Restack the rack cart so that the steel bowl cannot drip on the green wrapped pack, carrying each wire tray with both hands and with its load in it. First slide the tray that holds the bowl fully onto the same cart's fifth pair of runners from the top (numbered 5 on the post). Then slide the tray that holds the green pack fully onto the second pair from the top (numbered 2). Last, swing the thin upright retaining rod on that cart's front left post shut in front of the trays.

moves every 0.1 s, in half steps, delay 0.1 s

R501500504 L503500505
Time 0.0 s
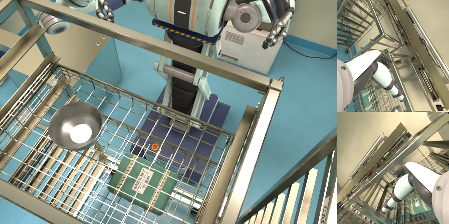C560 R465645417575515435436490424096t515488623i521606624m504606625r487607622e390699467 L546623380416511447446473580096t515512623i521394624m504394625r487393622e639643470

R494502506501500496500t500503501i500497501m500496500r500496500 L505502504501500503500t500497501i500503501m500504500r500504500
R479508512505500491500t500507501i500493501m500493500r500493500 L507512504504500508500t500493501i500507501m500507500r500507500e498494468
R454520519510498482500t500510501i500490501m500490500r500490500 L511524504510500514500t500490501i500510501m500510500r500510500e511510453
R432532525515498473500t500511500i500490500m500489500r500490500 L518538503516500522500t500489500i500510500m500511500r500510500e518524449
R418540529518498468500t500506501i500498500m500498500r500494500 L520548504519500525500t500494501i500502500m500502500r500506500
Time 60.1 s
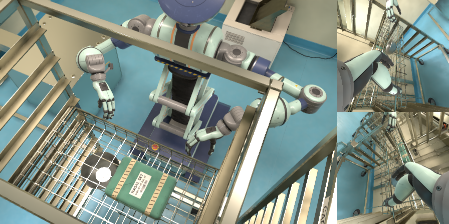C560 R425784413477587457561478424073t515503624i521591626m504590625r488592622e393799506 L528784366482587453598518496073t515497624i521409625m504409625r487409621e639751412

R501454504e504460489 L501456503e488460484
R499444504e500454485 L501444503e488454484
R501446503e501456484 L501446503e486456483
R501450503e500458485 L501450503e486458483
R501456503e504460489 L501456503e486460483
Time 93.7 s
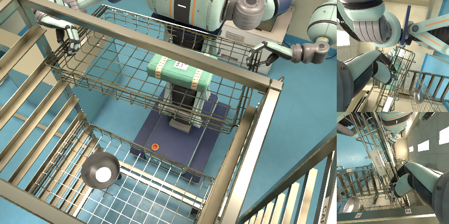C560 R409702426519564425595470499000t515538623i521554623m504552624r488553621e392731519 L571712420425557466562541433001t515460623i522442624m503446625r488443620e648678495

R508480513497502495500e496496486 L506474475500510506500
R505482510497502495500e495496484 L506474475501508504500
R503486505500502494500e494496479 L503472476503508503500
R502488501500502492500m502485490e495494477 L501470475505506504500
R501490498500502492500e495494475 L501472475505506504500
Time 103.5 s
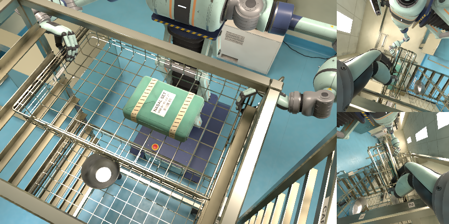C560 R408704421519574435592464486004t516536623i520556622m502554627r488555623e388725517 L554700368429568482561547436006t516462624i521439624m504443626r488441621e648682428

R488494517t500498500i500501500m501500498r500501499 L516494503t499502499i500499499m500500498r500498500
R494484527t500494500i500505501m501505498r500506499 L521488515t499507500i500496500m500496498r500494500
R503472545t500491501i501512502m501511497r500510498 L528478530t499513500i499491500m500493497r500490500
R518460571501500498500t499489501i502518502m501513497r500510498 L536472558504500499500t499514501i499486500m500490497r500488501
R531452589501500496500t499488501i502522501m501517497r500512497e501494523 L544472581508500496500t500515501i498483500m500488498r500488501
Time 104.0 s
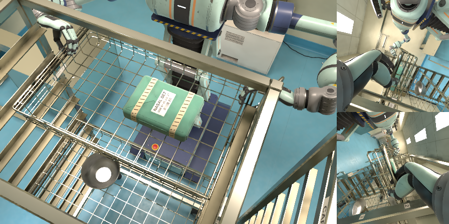C560 R408700427520573435592463486022t516529624i520568625m504565625r488566622e388724520 L558697371429568482561548436026t515472624i522429625m504434625r487433621e649681431

R542464601505498491500t500488500i501514500m501517498r499513499e509510524 L543480595514500494500t500515500i499486500m500489501r500488501e518492550
R548484601511494487500t500488500i500509500m500511501r499512500e519526525 L537494597519502491500t500515499i500490500m500491501r500489500e512496550
R551500598514494483500t500488500i499507500m500507502r499510501e526532525 L507508590521502492500t500510499i501493500m500491501r500489500
R553504592514494481500t500489500i500509500m500506502r500509501e528534524 L475518580519502493500t500507500i501492500m500490500r500489500
R566516569515492479500t500490500i500509500m500507501r500509501e528536517 L446528571516502495500t500505500i500492500m500491500r500491500
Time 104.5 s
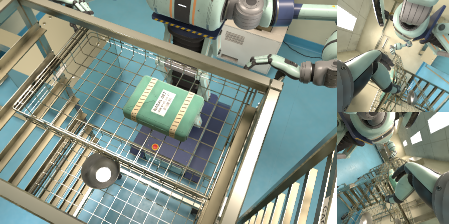C560 R418694449527575439589456486058t515513624i521588625m504584624r487583621e393730530 L565694392432573491563552443062t515492624i521411625m504418625r487416622e654678451

R582528540514492481500i500505500r500506500e527534508 L430530562512502495500i500496500r500495500
R592542508513494485500i500501500e525532501 L423536553508500496500t500502500r500499500
R591550483510496488500i500498500 L422542543505500497500i500502500
R572550464504496493500i500497500 L428542522i500503500
R547542452501498496500 L436536497
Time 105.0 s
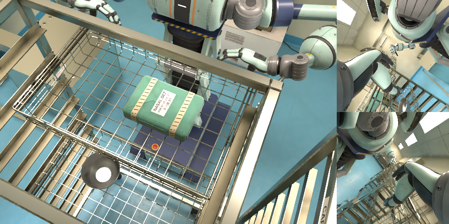C560 R441704455541576450582446484075t515503624i521595625m504591625r487591622e402741534 L546705408435576499565555448075t515497624i521405625m504410625r487408622e654677450

R517526451i500498500 L451522474i500503500
R493510456499500502500i500497500 L466508460496496501500
R476500450495502511500 L474498448485492495500
R470496440492508520500e459466445 L474494437474488490500
R467496431488510526500 L472494428468488488500r498501500
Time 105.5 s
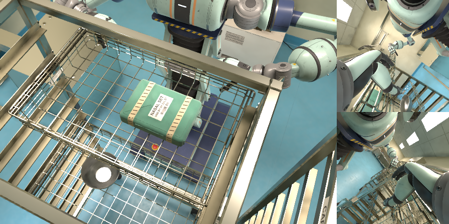C560 R442709442538577449585449485073t515503624i521591625m504591625r488592621e399739529 L535708399437578493568550446073t515497624i521409625m504410625r489408622e650680434

R464496428488512526500 L470494423468486488500
R466496429490512526500 L469494425470484489500r497502500
R468496429487514527500 L472492428468482490500
R470494434487514527500r498498501 L474492435468482490500r497503500
R471494439485514527500e488486438 L474494442469482492500
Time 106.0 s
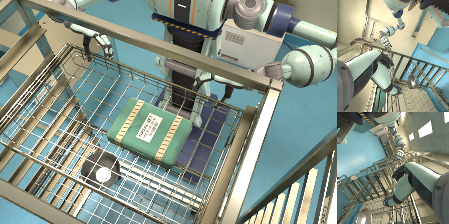C560 R433708425516578439592466481072t516503624i521591625m504591625r488592621e390729518 L528708382447578467577528444073t515497624i521409625m504410625r488407621e644684421

R472494437485516527500 L474496442469482492500
R472498435485516527500 L475498440469482490500
R472498441487514523500 L474496442473482492500
R480498452490512518500 L478498451478484495500r498503500
R487498469493510510500r499498500 L484498466484488497500e465506458
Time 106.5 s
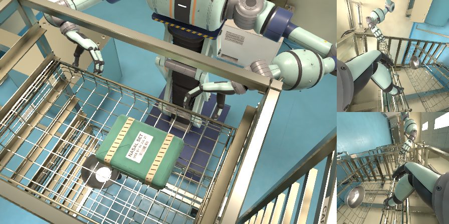C560 R424707407488570430595487471072t515503624i521591625m504591625r487592622e388725507 L521706364461568439587507452073t515497624i521409625m504410625r487409621e638687410

R493498483496506507500 L490498480488492498500r498502501
R499498502 L501496498
R507498517r500499499 L507498517498496499500r499500501
R516496536r500500499 L516496534500498500500r501499500
R520494548r501501500 L522494549r502498500
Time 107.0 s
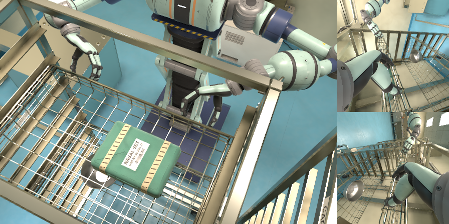C560 R423707405482568429594491468072t515503624i521591625m504591625r487590621e388724505 L520706362465564432590502456073t515497624i521409625m504410625r485410622e636687408

R519494548 L521494546
R514494536r501501500 L516494534
R507496517
R503500505 L503498505
L500500500
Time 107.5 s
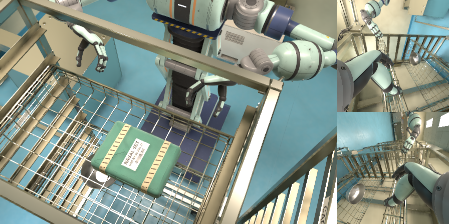C560 R427705413482567428594491468072t515503624i521591625m504591625r488591621e387723512 L524705370465564432590502456073t515497624i521409625m504410625r487409622e640685414

hold
hold
hold
R500500519t500497500i500503500m500503500r500503500 L515514507498502499500t500502500i500499500m500498500r500498500
R500506534t500493500i500506500m500506500r500507500 L529536507494504498500t500505500i500496500m500495500r500495500
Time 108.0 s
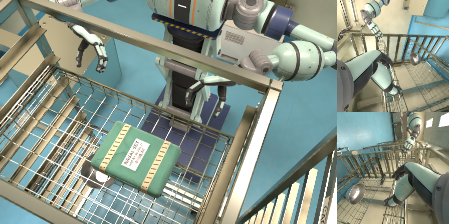C560 R427706413482568428594491468072t515503624i521591625m504591625r488591621e387723512 L524705370465564432590502456073t515497624i521409625m504410625r487409622e640685414

R498514554501500498500t500490500i500509500m500509500r500509500e510514543 L547562511489506495500i500495500
R492520571502498494500i500507500m500507500r500507500e519524560 L558576516485508493500
R482528578505496491500i500504500r500504500e530536566 L564586518482512492500
R474536576505494489500 L562588517478514489500
R470540570508494488500 L558590514474516488500
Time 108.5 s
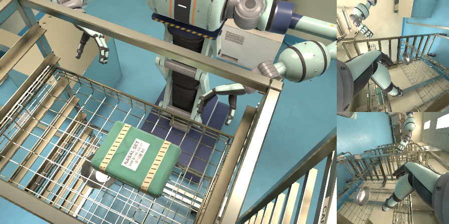C560 R425711428487570429595488470093t515493624i521601625m504601626r488601621e391728527 L537723372462557427586492449082t515502624i521404625m504405625r487404622e648682429

R469540566508494488500 L555592513473518487500
R470538564508492488500 L553590512471518487500
R473536561507492490500 L548582515469518484500
R479526548507494492500 L541572515467518484500
R485518533 L536566513466518483500
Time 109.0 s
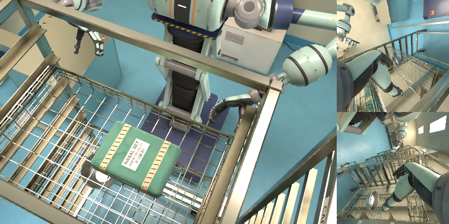C560 R417721444498574433595480475093t515493624i521601625m504601626r488601621e405740541 L549745375457543421575469442082t515502624i521404625m504405625r487404622e651678438

R493508517503498497500 L531562510467518485500
L525554508469516486500
R501500503 L523542507473514487500e488512465
L519534506477512487500e487504460
L515528507479508487500
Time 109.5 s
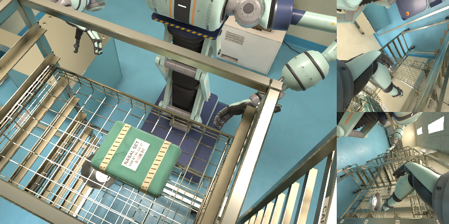C560 R416723446501576435595478476093t515493624i521601625m504601625r488601621e408741543 L555758377449526418562444444082t515502624i521404625m504405625r487404622e651679435

L513532506477508487500
L513532506471512485500
L513534504467514484500
L511530505468512482500
L509528505468512482500
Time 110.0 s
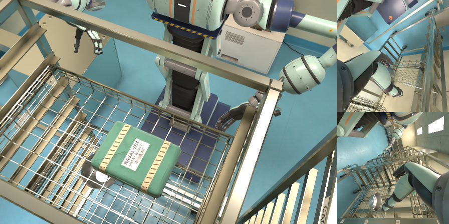C560 R416723446501576435595478476093t515493624i521601625m504601626r488601621e408741543 L556765378444514418550427453082t515502624i521404625m504405625r487404622e648680429

L507526504468512482500
L505524504466512481500
L503520503467510479500
L504516501469510480500
L502516501469510478500
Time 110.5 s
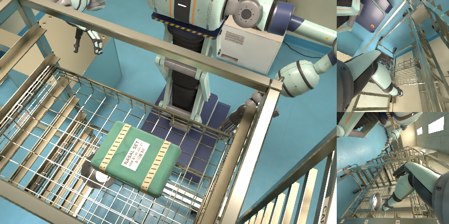C560 R416723446501576435595478476093t515493624i521601625m504601626r488601621e408741543 L556771379437501422532409473082t515502624i521404625m504405625r487404622e647687425

L502514501469508478500
L501512503469506478500
L502510501469506478500
L502508501470506476500
L502506501470506474500
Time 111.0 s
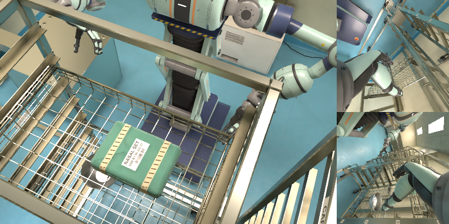C560 R416723446501576435595478476093t515493624i521601625m504601626r488601621e408741543 L555775378430493429510400501082t515502624i521404625m504405625r487404622e645693423

L502506501470506474500
L503504499470504474500
L503502497470504474500
L505500497473502473500
L505500497473502473500
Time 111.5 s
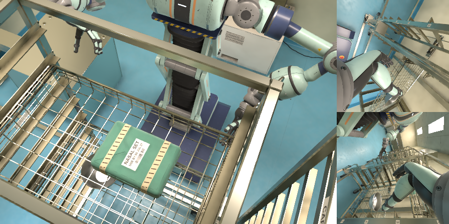C560 R416723446501576435595478476093t515493624i521601625m504601626r488601621e408741543 L555776378425492435487405527082t515502624i521404625m504405625r487404622e644699422

L504500499474502471500
L507500498475502471500
L507498498475500471500
L509498497476500469500
L509498497477498468500
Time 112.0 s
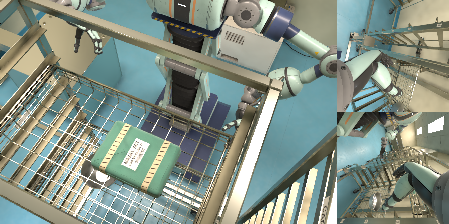C560 R416723446501576435595478476093t515493624i521601625m504601626r488601621e408741543 L556776376422497437464420548082t515502624i521404625m504405625r487404622e642703421

L511496497479498468500
L511496497479498468500
L513496498479498468500
L515496498481498467500
L516494497483496467500
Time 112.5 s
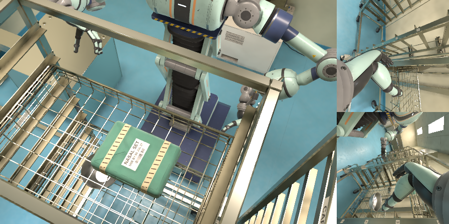C560 R416723446501576435595478476093t515493624i521601625m504601626r488601621e408741543 L559775375424508436443444561082t515502624i521404625m504405625r487404622e641707420

L518494497484496466500
L518496497484496466500
L520496498484496464500
L520496498486494464500
L521494498489494463500
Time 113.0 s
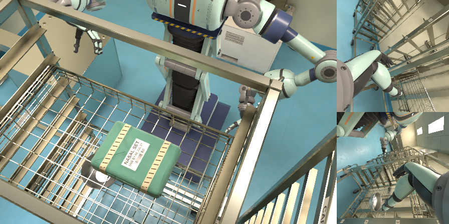C560 R416723446501576435595478476093t515493624i521601625m504601626r488601621e408741543 L564775373431522431428474564082t515502624i521404625m504405625r487404622e640709420

L521494498490494463500
L520496498491496470500
L515496498493496477500
L510498501
hold
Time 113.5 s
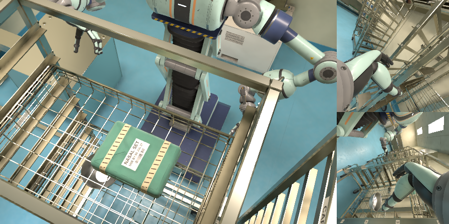C560 R416723446501576435595478476093t515493624i521601625m504601626r488601621e408741543 L569774372441534427422499562082t515502624i521404625m504405625r487404622e640709419

L503500503500500500500
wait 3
R501498503 L499500502
L500502500
R499498502
R501498503
